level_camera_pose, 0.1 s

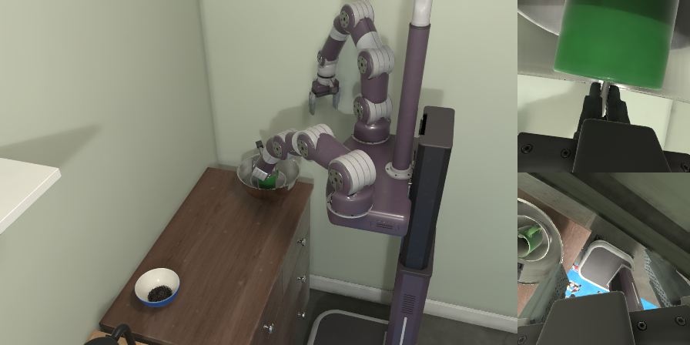R 206 1006 1785, -4 100 8, 92 0 40, 94. L -32 1213 1725, 6 46 89, -100 0 7, 10. Camera 1349, -3 59 81, 100 5 0
R552752696496600508592500540094 L492803681506546589400500507010

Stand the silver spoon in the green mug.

L492804681505546589400500506030
